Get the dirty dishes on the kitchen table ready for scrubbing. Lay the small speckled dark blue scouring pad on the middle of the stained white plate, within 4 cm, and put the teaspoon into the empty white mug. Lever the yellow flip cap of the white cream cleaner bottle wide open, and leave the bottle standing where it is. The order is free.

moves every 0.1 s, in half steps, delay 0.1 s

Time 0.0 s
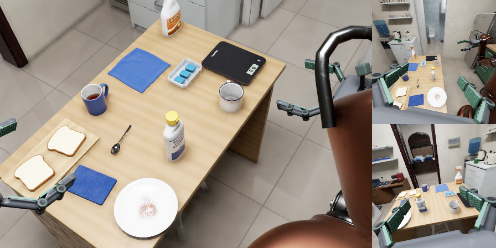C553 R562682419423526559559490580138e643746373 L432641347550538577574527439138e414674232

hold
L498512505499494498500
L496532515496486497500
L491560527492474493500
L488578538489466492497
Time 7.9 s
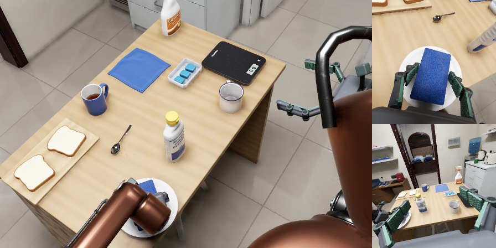C553 R562682419423526559559490580138e643746373 L460771381481583552594500535090e425695277

hold
hold
hold
hold
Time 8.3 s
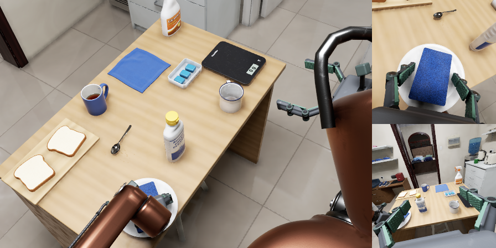C553 R562682419423526559559490580138e643746373 L460773381481583552594500535114e425697277

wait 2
R483512515497498495500 L500474500502502499500
R465524533493496490500 L500448500503506501500
R444540553490492485500 L502424504507516501500
R432550565487490482500 L504422509511528499500
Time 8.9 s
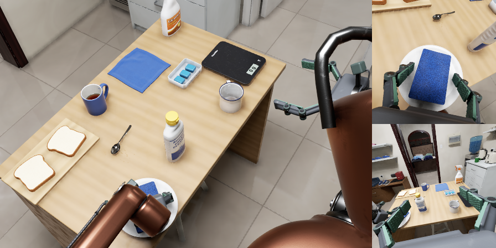C553 R559684421423529558557490581138e643745375 L460769381481583553594500534114e425695276

R421560566485488479500 L510422524516538496500
R413564564484488477500 L513426538516542496500
R407568551485488474500 L518432549517542498500
R404568541484488472473 L521434555517542498500e498488496
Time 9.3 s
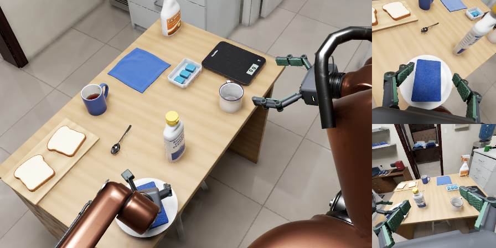C553 R546694433424543549550491586138e641738385 L461756385494579561599497514114e421690271

R400570523482486473500 L522440558519542497500
R397570509482486473460 L522444561518542495496
R397572491482486473460e450442574 L522456563518542495500
R398570480483488475460 L524464566519542497485
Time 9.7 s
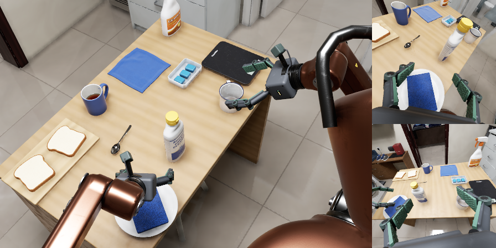C553 R529706438429560537542493591123e636727398 L465745395511572568599496488113e422689271

R401566463483488475460 L526478570521542496500
R404562452484488477460 L527486572521540496482
R411556444487488478460 L527498572519538497500
R419550446487488482460 L525504568517536498493
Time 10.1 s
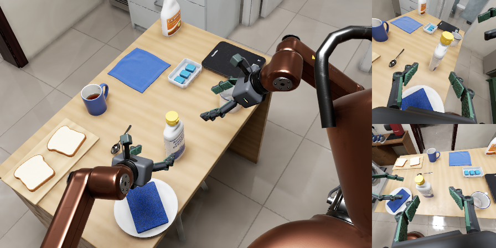C553 R511718433437574526534496594087e625716411 L470740407531565570593496463091e426699277

R436538454488490486460e431484537 L521508555515530499500
R455528464491492491460e446498522 L515506539511520499500
R476514479496496496460e465504511 L510502520507510501500
R490504489499498498460 L506500508
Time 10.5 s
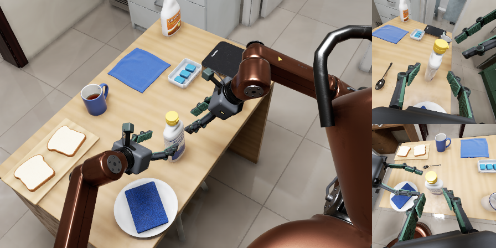C553 R499726425444581517528500596050e613711418 L473741418545558568584499445084e435709287

R498500496500500500460
hold
hold
hold
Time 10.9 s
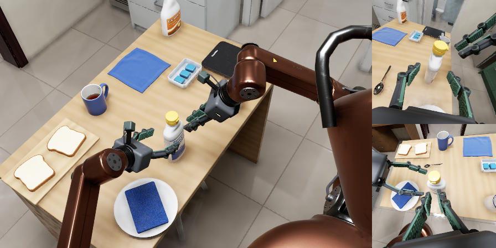C553 R497727424445582516528500596014e611711419 L474741419546558568583500444084e436710288

hold
L511516517
L522532536500500500483
L535546552
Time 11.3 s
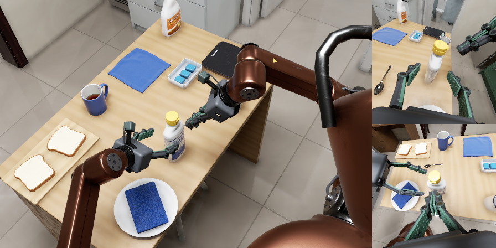C553 R497727424445582516528500596000e611712419 L474741419546558568583500444084e436710288

R500498500 L536544554500500500477
L531538545
L522528531
L512516519
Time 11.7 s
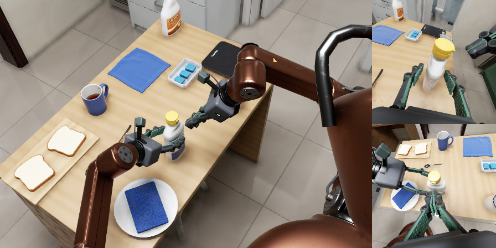C553 R497727424445582516528500596000e611711419 L480749429547558567582499443061e445714297

hold
hold
L501498497500500500465
hold
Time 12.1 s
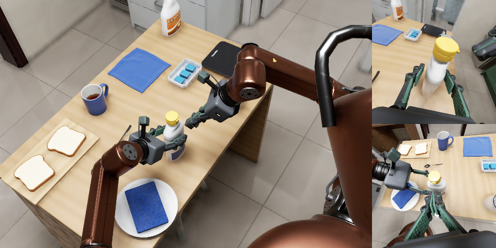C553 R497727424445582516528500596000e611711419 L482752431546558568583500444060e448714299

hold
hold
hold
hold
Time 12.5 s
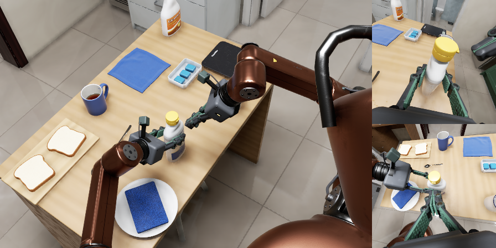C553 R497727424445582516528500596000e611711419 L482752431546558568583500444045e448714299

hold
hold
hold
hold
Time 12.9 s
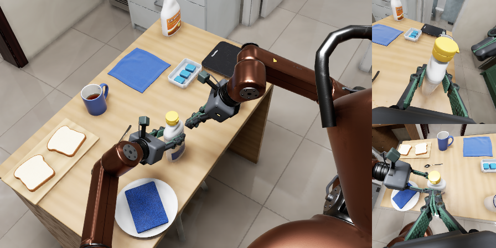C553 R497727424445582516528500596000e611711419 L482752431546558568583500444044e448714299

R487514506
R475526513
R471528517
R472516516
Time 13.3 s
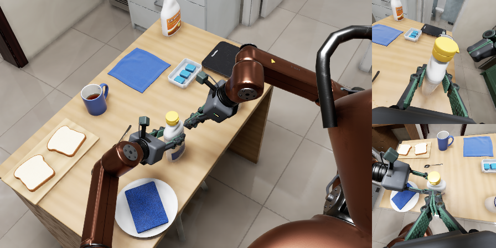C553 R495729425445582516528500596000e610712419 L482752431546557568583500444044e448714299

R479504513
R485496510
R489488505
R495482503
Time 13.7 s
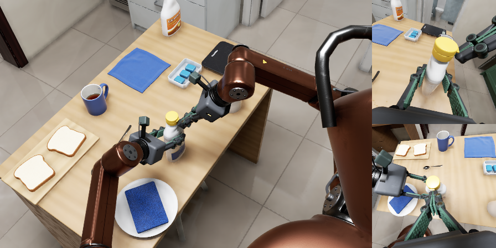C553 R491731428445582516528500596000e606713420 L482752431546558568583499444044e448714299

R496476502
R496472502
R493468504 L504500500502500504500
R489464505
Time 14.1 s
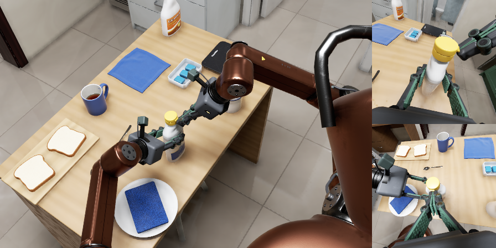C553 R491729428445582516528500596000e605712421 L481751431547557567583498444044e448715299

R485468510
R478468513
R471472519
R468478521
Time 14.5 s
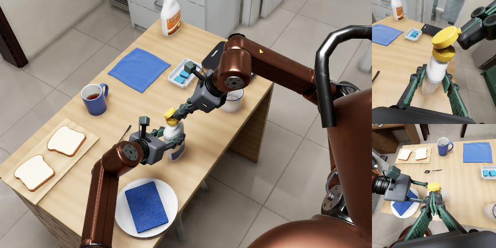C553 R488723430445582516528500596000e601709422 L482752431546558568583500444044e448714299

R465488524
R462496523
R464504522
R466508522
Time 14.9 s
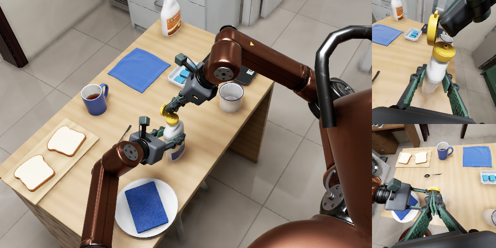C553 R482720434445582516528500596000e594708424 L482752431546558568583500444044e448714299

R470510520
R475510517
R483508511
hold
